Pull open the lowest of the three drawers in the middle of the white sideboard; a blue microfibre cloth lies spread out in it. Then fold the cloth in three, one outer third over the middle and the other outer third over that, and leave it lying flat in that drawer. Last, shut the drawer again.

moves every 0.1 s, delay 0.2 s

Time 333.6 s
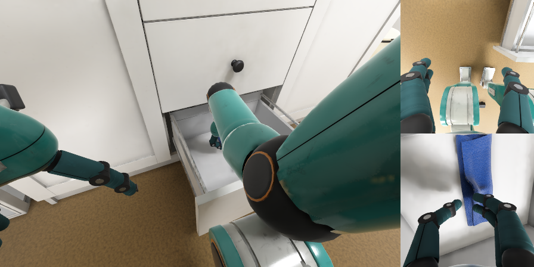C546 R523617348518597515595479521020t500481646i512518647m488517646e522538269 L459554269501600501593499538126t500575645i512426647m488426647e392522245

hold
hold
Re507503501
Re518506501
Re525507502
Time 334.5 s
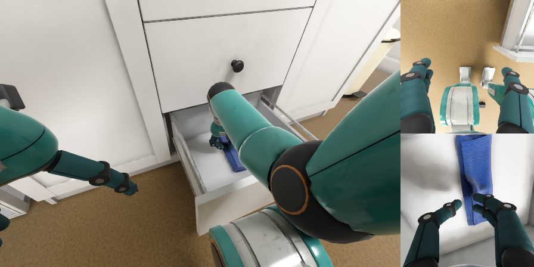C546 R523617348518597515595479521020t500481646i512518647m488518646e531541269 L459554269501600501593499538126t500575645i512426647m488426647e392522245

Re526503510
Re526501512
R503500501500499501500e523500508
R509499500501498502500e519501500
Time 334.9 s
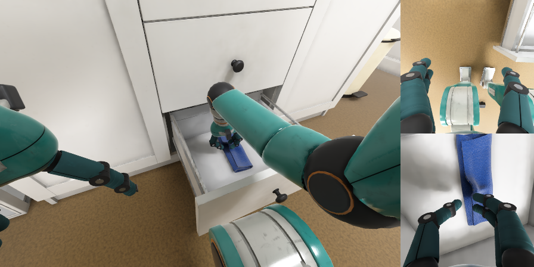C546 R523617347518597515595479521020t500481646i512518647m488518646e543542273 L459554269500600500593499538126t500575645i512426647m488426647e392522245

R517498500502495505500
R529496500503491508500
R535489498505490510500
R535476496506491510500
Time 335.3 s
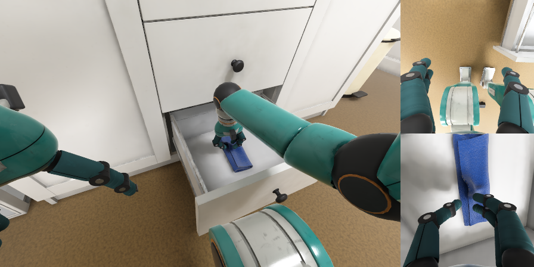C546 R527617347514598517595482525020t500481646i512518647m488518646e553543274 L459554269501600500593499538126t500575645i512426647m488426647e392522245

R530464493507493508500
R522457491507496507500
R517454489507498506500e528491474
R516452489506499505500e526490477
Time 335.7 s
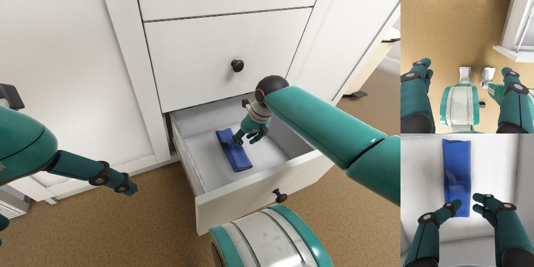C546 R541607346498597526593492536020t500481646i512518647m488518646e570541262 L459554269501600501593499538126t500575645i512426647m488426647e392522245

R516452488506500506500e523489477
R517453487507500506500
R519459481508499506500
R520467471509499506500
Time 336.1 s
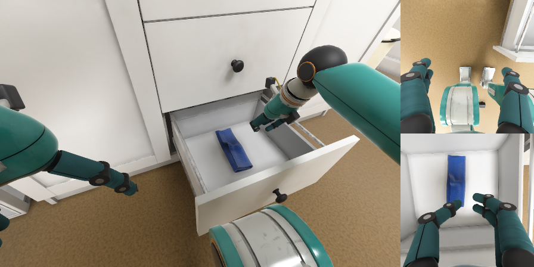C546 R547589342490593534593496538020t500481646i512518647m488518646e581537252 L459554269501600501593499538126t500575645i512426647m488426647e392522245

R521479461510500505500
R521491455510500504500
R521499452510500504500
R520501451510500505500
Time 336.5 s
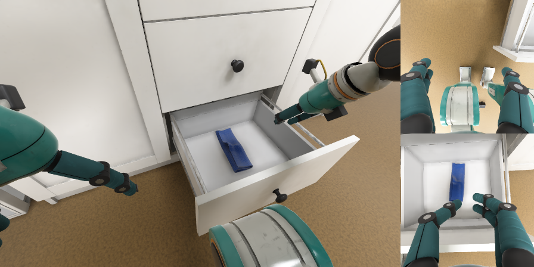C546 R556571330480586547592500539020t500481646i512518647m488518646e589528231 L459554269501600500593499538126t500575645i512426647m488426647e392522245

R520502451510500505500e507441446
R520503451510500504500e516436460
R518511457511500504500e528442480
R514525466512501505500
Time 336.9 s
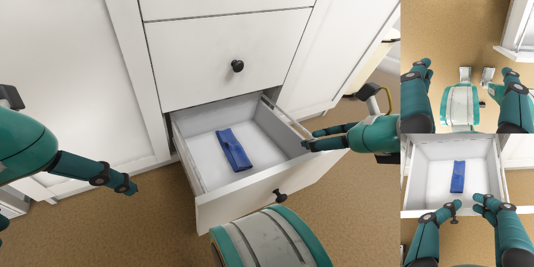C546 R563571312475578557592500539020t500481646i512518647m488518646e591506204 L459554269501600500593499538126t500575645i512426647m488426647e392522245

R511536478511501505500
R506541491510500504500
R500537504509500503500
R495524514
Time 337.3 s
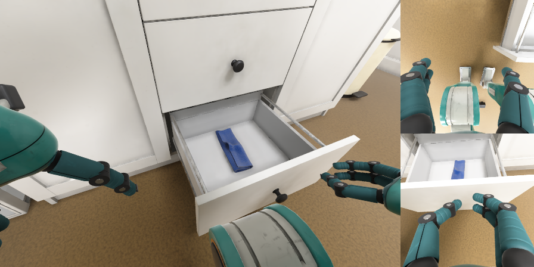C546 R571580294471565570592500538020t500481646i512518647m488518646e606489204 L459554269501600501593499538126t500575645i512426647m488426647e392522245

R492512520502500501500
R490504523
R489500528
R486499534
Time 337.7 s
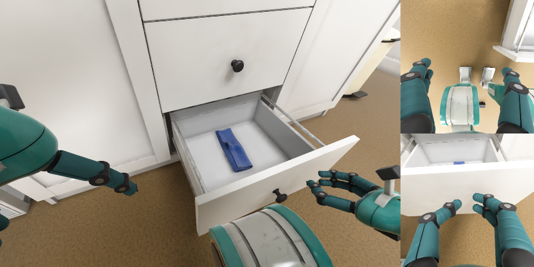C546 R569591298468557576592500538020t500481646i512518647m488518646e610498216 L459554269501600501593499538126t500575645i512426647m488426647e392522245

R482498543
R480498548
R479498550
R478498552
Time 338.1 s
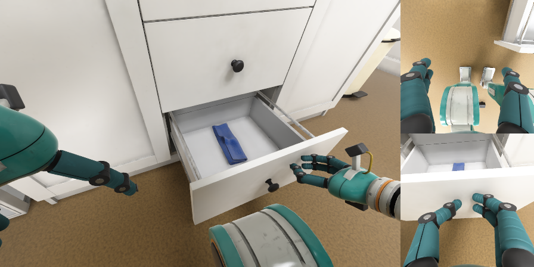C546 R565592309469558576592500538019t500481646i512517646m488518646e602508216 L459554269500600501593499538126t500575645i512426647m488426647e392522245

R479498552i500501501
R479498552e470533532
R480498550i500501501
R480498549
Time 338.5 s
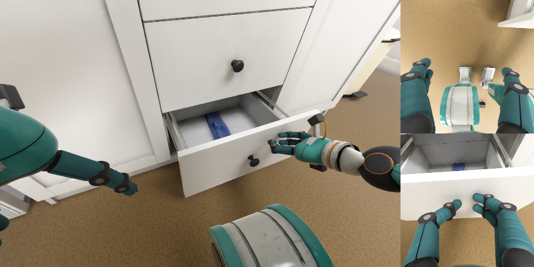C546 R556592330468558575592500538020t500481646i512518646m488518646e587525224 L459554269500600501593499538126t500575645i512426647m488426647e392522245

R482498544
R484498538
R488499531
R490499524
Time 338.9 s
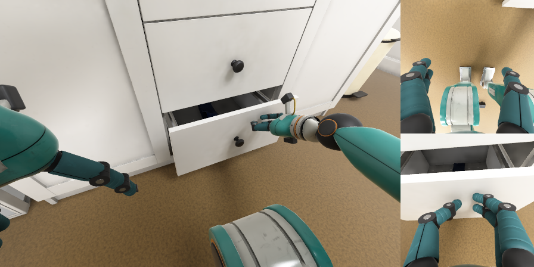C546 R547592353468557575592500539020t500481646i512518647m488518646e577536239 L459554269500600500593499538126t500575645i512426647m488426647e392522245

R492499520
R493499518
R493499517i500502501
R495499513
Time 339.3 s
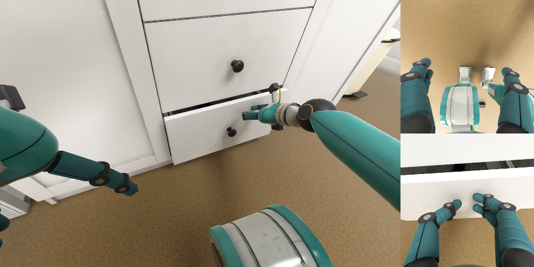C546 R543592362469557576592500538020t500481646i512518647m488518646e572539248 L459554269500600501593499538126t500575645i512426647m488426647e392522245

R497499508
Ri500500499
Ri500499499
hold
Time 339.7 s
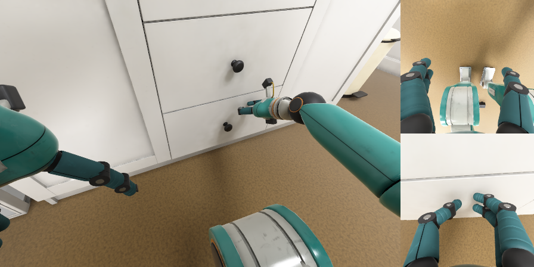C546 R540592369468557576592500538020t500481646i512519648m488518646e569541253 L459554269500600501593499538126t500575645i512426647m488426647e392522245

hold
R502499496t500493500i500507500m500508500
R503498492t500485500i500515500m500515500
R506496484i500513500m500514500
R509494476
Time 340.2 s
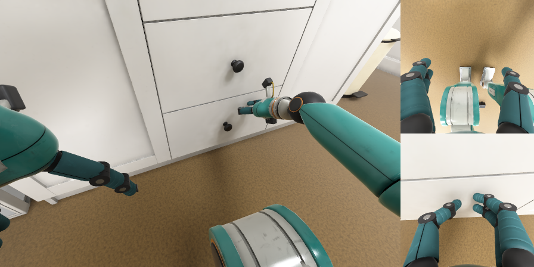C546 R540591368469557576592500538023t500479646i512520647m488519646e569541253 L459554269500600500593499538126t500575645i512426647m488426647e392522245

R512492469
R514491466
R513492468
R511493473
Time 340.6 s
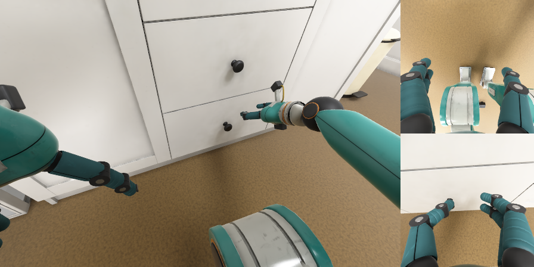C546 R543589361469557576592500538048t500467646i512532647m488532647e573538243 L459554269500600501593499538126t500575645i512426647m488426647e392522245

R507495482
R505497489
R502499495
hold
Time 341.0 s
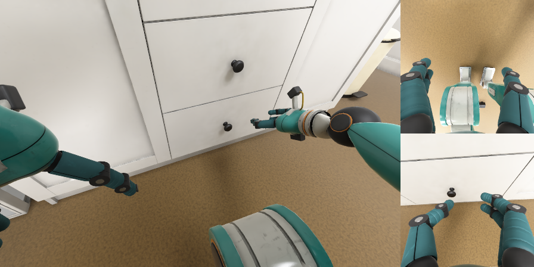C546 R549586347469557576592500538050t500466646i512533647m488533647e577533232 L459554269500600501593499538126t500575645i512426647m488426647e392522245

R500500500
hold
hold
hold
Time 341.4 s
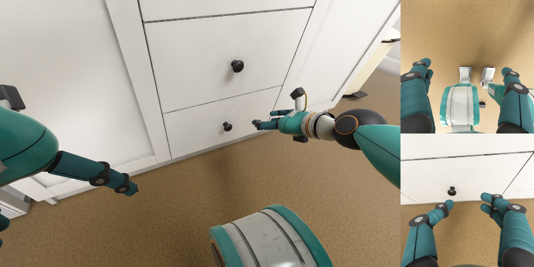C546 R550585346469557576592500538050t500466646i512533647m488533647e578532231 L459554269500600501593499538126t500575645i512426647m488426647e392522245

hold
hold
hold
hold
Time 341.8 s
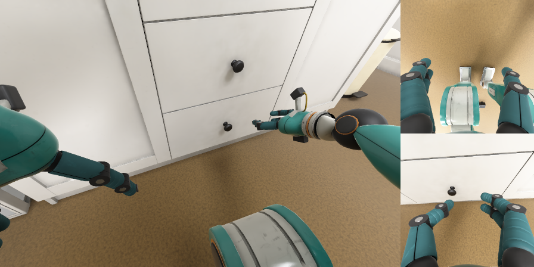C546 R550585346469557576592500538050t500466646i512533647m488533647e578532231 L459554269500600501593499538126t500575645i512426647m488426647e392522245

hold
hold
hold
hold
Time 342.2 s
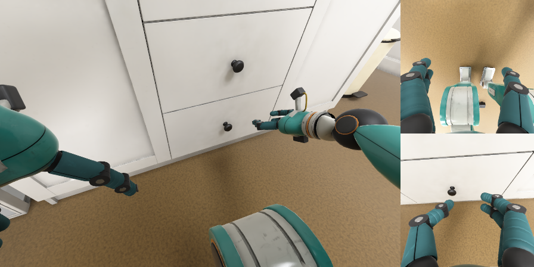C546 R550585346469557576592500538050t500466646i512533647m488533647e578532231 L459554269500600501593499538126t500575645i512426647m488426647e392522245

done
